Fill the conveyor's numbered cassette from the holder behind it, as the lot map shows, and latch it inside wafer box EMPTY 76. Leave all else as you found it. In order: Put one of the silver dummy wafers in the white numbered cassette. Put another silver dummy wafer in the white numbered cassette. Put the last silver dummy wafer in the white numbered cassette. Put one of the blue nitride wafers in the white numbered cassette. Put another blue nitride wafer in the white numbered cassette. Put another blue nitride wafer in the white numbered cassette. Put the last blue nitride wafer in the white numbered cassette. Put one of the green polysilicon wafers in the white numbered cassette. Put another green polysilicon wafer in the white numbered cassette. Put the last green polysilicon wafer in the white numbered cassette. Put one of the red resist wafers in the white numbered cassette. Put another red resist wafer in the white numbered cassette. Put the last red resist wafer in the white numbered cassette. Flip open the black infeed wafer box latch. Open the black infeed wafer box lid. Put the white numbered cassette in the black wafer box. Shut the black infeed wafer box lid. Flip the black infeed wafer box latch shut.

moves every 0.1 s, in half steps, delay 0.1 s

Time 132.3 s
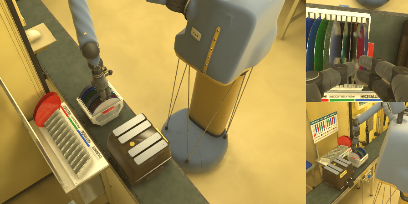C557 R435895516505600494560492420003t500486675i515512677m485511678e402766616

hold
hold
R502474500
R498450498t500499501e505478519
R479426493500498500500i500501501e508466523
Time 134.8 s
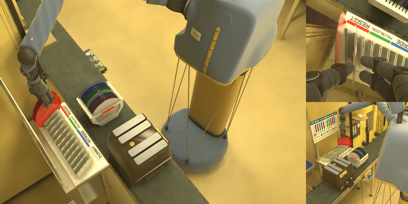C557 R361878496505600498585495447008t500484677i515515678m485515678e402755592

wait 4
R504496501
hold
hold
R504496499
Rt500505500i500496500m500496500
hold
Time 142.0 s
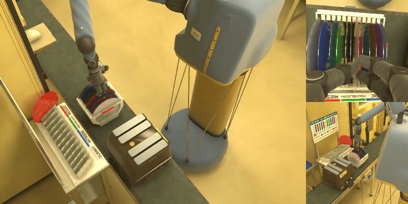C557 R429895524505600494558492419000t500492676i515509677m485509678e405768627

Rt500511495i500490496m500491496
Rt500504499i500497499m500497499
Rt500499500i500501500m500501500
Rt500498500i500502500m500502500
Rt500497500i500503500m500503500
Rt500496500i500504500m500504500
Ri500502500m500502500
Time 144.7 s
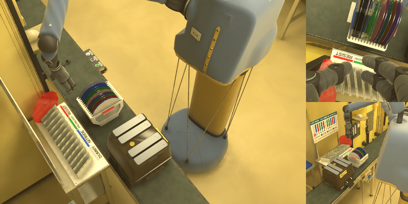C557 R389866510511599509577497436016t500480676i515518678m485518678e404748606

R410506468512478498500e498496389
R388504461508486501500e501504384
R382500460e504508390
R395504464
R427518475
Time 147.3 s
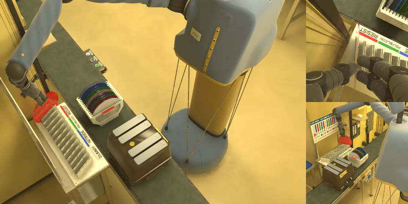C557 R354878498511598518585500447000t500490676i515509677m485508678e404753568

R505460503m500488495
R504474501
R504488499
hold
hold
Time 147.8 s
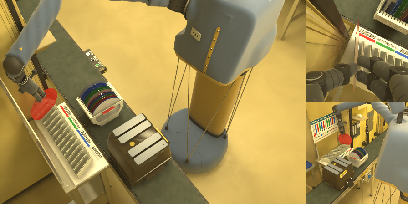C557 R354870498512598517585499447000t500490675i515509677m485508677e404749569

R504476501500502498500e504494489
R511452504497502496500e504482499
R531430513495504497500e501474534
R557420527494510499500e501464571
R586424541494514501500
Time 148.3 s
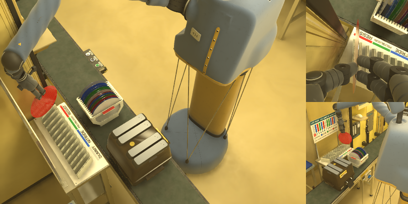C557 R356862499514598515584496446000t500490675i515509677m485508677e405744574

R605432550492516503500
R615444556492518503500
R617452560492518503500e511502628
R620462564492518503500e514512625
R621472570492520503500e518522623
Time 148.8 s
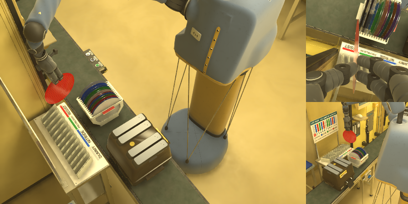C557 R382846513510599506575496434000t500490675i515509677m485508677e407739609

R619482574492520503500e522534622
R617490574492520503500e524542614
R607506570494518501500e522548600
R590524556496514501500e517550578
R561556537498510500500e509548553
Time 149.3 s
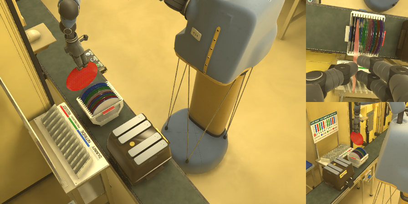C557 R412843531505600497563495422000t500491675i515509677m485508677e413747641

R534582521498506498500e503548530
R515594508500502498500e496540511
R509592503e494532499
R504574501
R505550503
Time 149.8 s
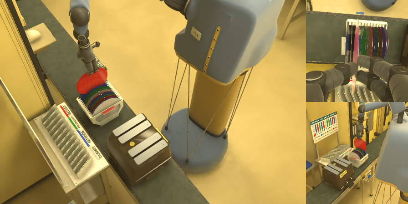C557 R420864537504600496559494420000t500491675i515509677m485508677e413756645

R504524501
hold
hold
hold
hold
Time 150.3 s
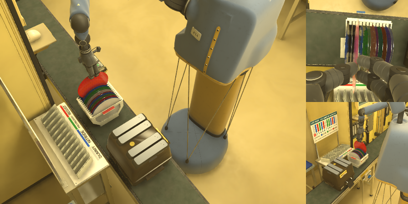C557 R420871537504600495559494420000t500491675i515509677m485508677e412759645

hold
R504498499
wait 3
R504506499
R504516501
R504526501500498502500
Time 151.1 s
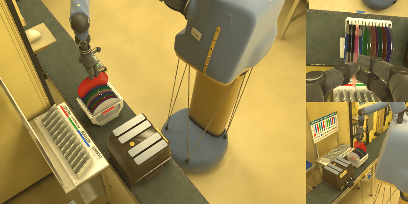C557 R420872537504600495559494420000t500491675i515509677m485508677e412759645

R504528501
R506530501500498500500
R504528501
R504528499
R504526499
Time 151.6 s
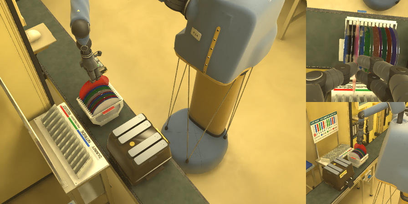C557 R421880537504600496560494421000t500491675i515509677m485508677e411762643

R502514502
hold
R504496499
hold
R504498499
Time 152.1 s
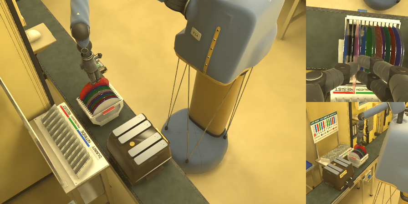C557 R421884537504600495560494420000t500491675i515509677m485508677e410763642

R504512499
R502526500
R502534500e497526494
R504534499500500502500e496536501
R504528499
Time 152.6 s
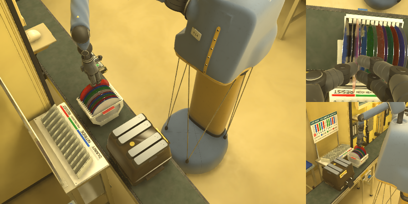C557 R421889537504600496560494420000t500491675i515509677m485508677e410766641

R502520502
R504510501
R504500499
hold
hold
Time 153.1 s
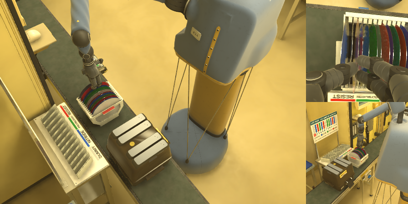C557 R421895537503600496560494420000t500491675i515509677m485508677e409770640

Rt500507497i500495498m500493497
Rt500499500i500499500m500499500
Rt500499500i500501500m500502500
Rt500498500i500503500m500503500
Rt500498500i500504500m500504500
hold
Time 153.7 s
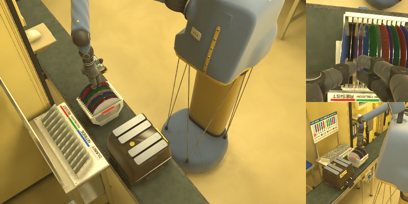C557 R421895537503600495560494420000t500488676i515510677m485510678e409770640

Rt500498500m500503500
Rt500498500i500502500
Rt500498500m500502500
hold
hold
hold
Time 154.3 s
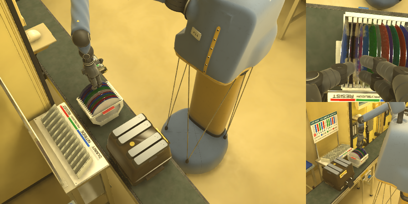C557 R421895537503600495560494420007t500485676i515514677m485514678e409770640

R502486500t500489501i500509501m500509500
R502470500t500478500i500517500m500517500
R504454499t500474500i500523500m500523500
R504448501t500478500i500523500m500523500
R504452499i500516500m500516500
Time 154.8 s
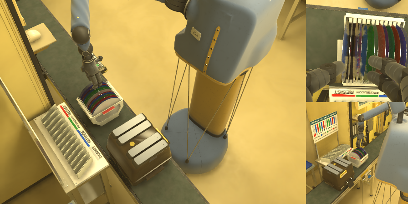C557 R421888537503600495560494420049t500462676i515533678m485533678e410768642

R504464499
R504480499
hold
hold
hold
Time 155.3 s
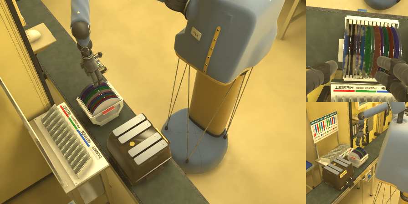C557 R421882537503600495560494420069t500453677i515545678m485545678e410767644

hold
B494499500
B484498500
R505496503500500500500 B472496501
B462495500
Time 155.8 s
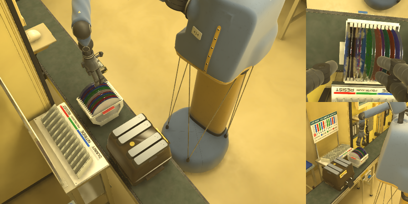C557 R423883540504600496560495420069t500453677i515545678m485545678e412767646

R507494505 B452494500
B444493500
B439491501
B436491501
B434491500
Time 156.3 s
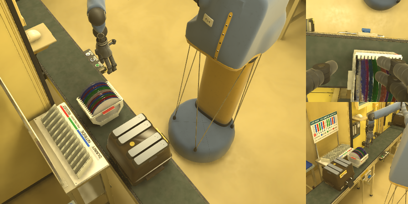C557 R440882564503600496561494421069t500453677i515545678m485545678e428767668

B434491500
B438491500
B444492500
B451494500
B460495500
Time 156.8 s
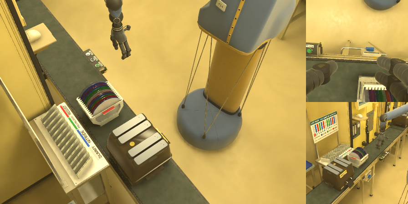C557 R459882591503600495561494421069t500453677i515545678m485545678e447767694

B470496500
B482497500
hold
hold
hold
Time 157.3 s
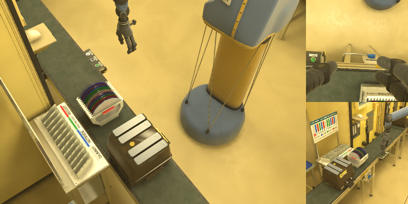C557 R465882599503600495561494421069t500453677i515545678m485545678e454767705

hold
hold
hold
hold
hold
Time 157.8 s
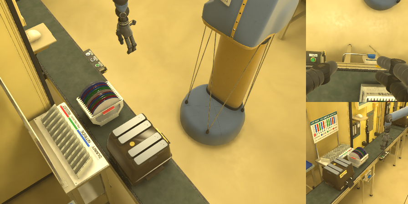C557 R465882599503600496561494421069t500453677i515545678m485545678e455767706

R511502482493496505500
R524508464486494512500
R538514445479490520500
R546520432474486525500
R549522425470484527500e494522489
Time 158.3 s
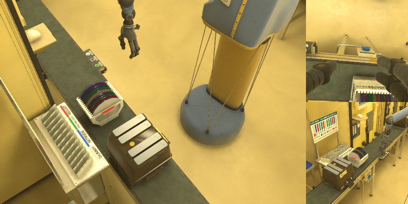C557 R470885590494599484566492425070t500453677i515545678m485545678e454768704

R550524421468484527500e491528481
R553524416466484528500e486536474
R559526411466484528500e484542464
R566532406470486525500e481556442
R571532401471486523500e485566432
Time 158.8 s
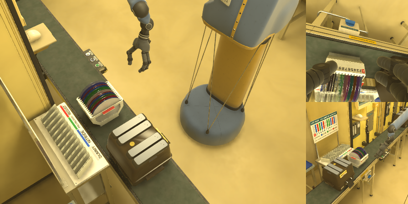C557 R483893566475587457578492438070t500453677i515545678m485545678e449774691

R577534398475488520500
R577532402480492515500
R580532404484492513500e494578400
R581532402485492510500e502580398
R583532401485492510500e510584401
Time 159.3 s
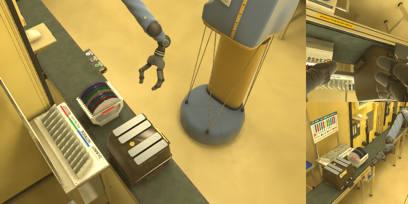C557 R501902539467573441584495446070t500453677i515545678m485545678e444791660

R581532402485494510500e516578396
R573528411487494510500e520560396
R566524418489494508500e523552403
R562522421489494508500e528548398
R562524423487494508500e537540377
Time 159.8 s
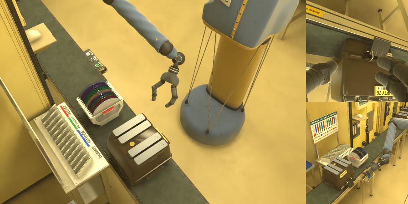C557 R520911515464564432587496451070t500453677i515545678m485545678e449811632

R561524423487494510500e546528359
R562526417487494510500e558526347
R565528414487494510500e569534351
R557524428489496510500e565524374
R542516447491496508500e551508403
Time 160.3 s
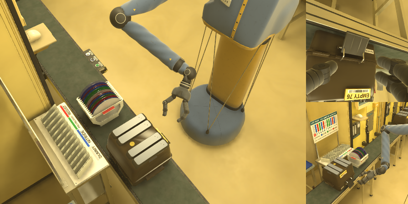C557 R536918494464555425590498456070t500453677i515545678m485545678e462824599

R525506470
R511502490
hold
R502498502500500502500
hold
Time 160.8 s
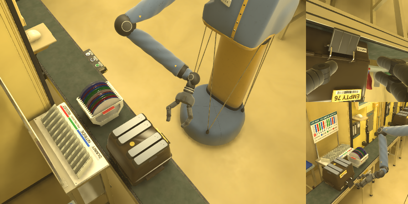C557 R540919488464552423590499457070t500453677i515545678m485545678e469825585

hold
hold
hold
R505498503
R505498505
R505500505
